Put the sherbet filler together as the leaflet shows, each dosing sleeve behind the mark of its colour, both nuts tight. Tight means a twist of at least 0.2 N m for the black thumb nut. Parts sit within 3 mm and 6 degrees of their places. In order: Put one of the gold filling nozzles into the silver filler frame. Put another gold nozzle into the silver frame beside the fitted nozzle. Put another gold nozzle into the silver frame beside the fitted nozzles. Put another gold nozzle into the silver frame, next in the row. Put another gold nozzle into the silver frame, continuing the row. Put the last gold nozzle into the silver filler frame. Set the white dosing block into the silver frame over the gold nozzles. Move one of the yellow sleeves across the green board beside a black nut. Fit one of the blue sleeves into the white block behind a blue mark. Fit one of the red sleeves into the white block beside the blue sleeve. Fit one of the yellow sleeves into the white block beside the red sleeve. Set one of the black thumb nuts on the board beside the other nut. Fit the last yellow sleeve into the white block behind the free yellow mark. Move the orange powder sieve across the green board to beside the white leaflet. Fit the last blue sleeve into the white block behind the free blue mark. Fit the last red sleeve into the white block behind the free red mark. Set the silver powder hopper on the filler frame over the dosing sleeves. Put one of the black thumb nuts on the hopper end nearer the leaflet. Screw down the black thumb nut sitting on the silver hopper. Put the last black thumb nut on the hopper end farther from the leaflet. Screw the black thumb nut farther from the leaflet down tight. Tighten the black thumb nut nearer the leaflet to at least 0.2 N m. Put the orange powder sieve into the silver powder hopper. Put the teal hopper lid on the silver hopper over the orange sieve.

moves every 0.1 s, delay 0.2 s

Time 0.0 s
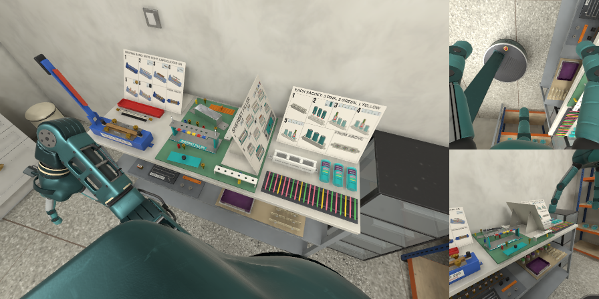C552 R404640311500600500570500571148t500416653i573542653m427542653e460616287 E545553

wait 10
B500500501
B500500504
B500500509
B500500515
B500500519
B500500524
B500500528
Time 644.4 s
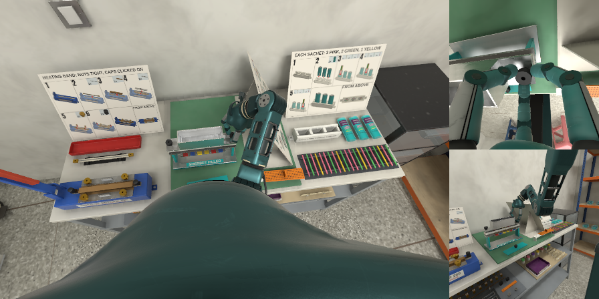C561 R510666357482598499581514444020t500481653i516509652m485509653e515636289 E493562

R501500499500507499500t500529482i467481474m534480472
R501499499499513499500
R501499499499516500500
R501499499500517500500
R501499498501518500500
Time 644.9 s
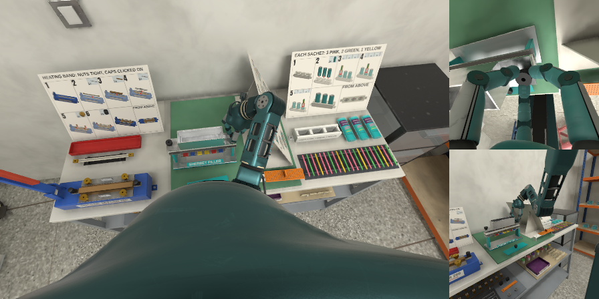C561 R510666357483599500578513439017t500484652i514508651m485509652e515637288 E493562

R500499498500517500500
R500499499500513500500
R500499499500509500500
R500499499500507500500
R500499499500506500500
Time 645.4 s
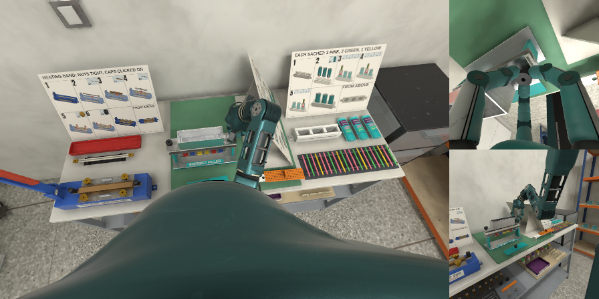C561 R511666357483599504557513419017t500484652i514508651m485509652e512639283 E493562

R500499499500506500500
R500499498500507500500
R500499498500507500500
R500499499500506500500
R500499499500506500500
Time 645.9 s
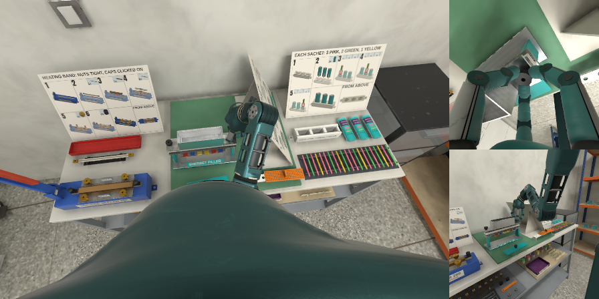C561 R510666357484599506548513413017t500484652i514508651m485509652e511640281 E493562

R500499499500506500500
R500499499500506500500
R500499499500506500500
hold
hold
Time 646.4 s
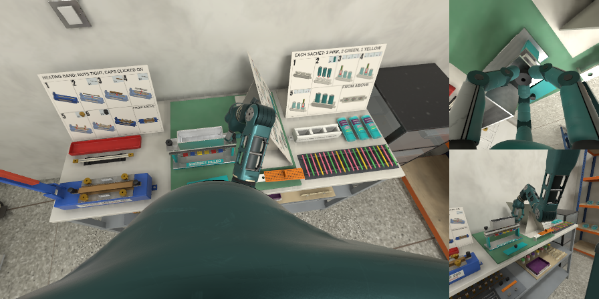C561 R510666357485599507539513409017t500484652i514508651m485509652e510641279 E493562

Rt500522488i475486483m527483481
Rt500508497i491495496m510494495
Rt500499500i501500500m499500500
R500499499t500499500
Rt500499499i501501499m499501499
Rt500499499i501501499m499501499
Rt500495499i504503500m495503500
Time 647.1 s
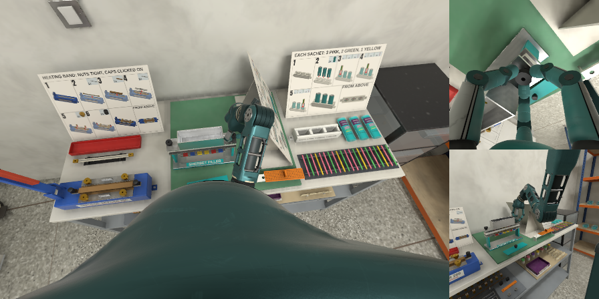C561 R510666357485599508537513408022t500481653i516509652m483510653e510641279 E493562

Rt500493499i507504500m495503500
Rt500494500i505503501
Rm498501500
Rt500500501
hold
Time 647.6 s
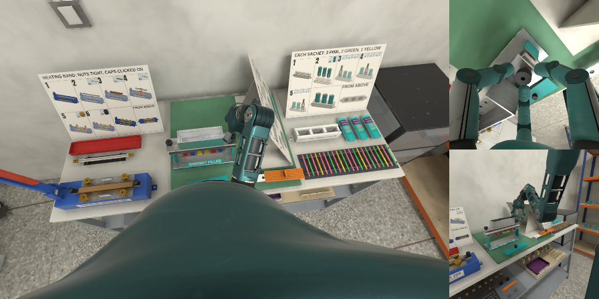C561 R510666357485599508536513408035t500474652i523513652m478513652e510641279 E493562

R499499500
R499495500
R500491500
R500489501
R500489501
hold
R500497500
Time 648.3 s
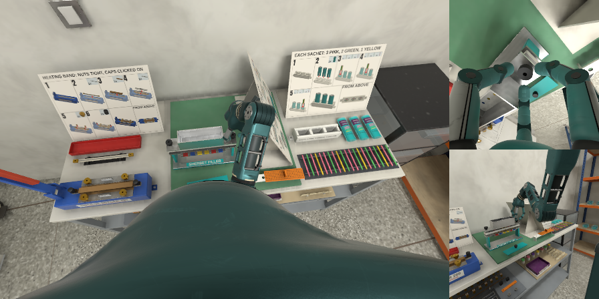C561 R510663357485599508536513408035t500475653i523513652m478513652e510641280 E493562

hold
hold
R501493495501500500500
R504487488503500499500t500504499i498499500m502499500
R509487472506500496500i496498499m503498499
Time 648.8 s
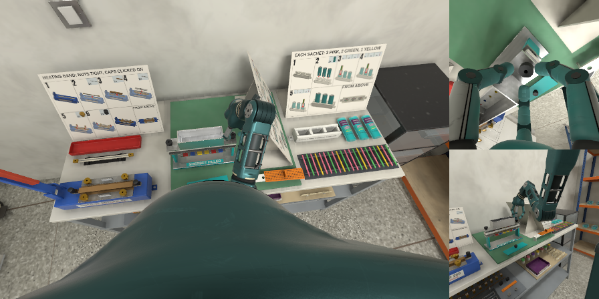C561 R510661357485599508536513408035t500475653i523513652m478513652e510640281 E493562

R515492458509500494500t500512495i486492494m514492494
R522498451511499493500t500501500i498499500m502499500
R529503451510498493500t500506498i492495497m508495497
R538507458508496494500t500495502i505503503m495503503
R545511466505495495500t500497502
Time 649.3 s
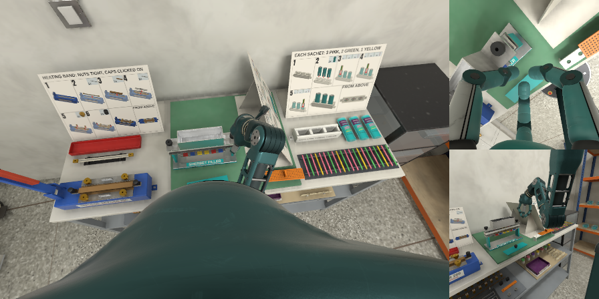C561 R517657342492598520538522410016t500483650i514508649m486508649e509645266 E493562

R547520474502493496500
R545530479499492497500
R544536486496491497500
R544538493494492497500
R542536501492492498500
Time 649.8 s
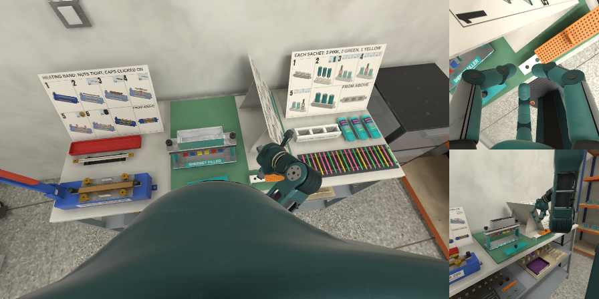C561 R540667325497596528550526417026t500478653i519511652m481511652e507647254 E493562

R538532507492493498500
R529524509493495498500
R520516508494497498500
R509508504
R503502501
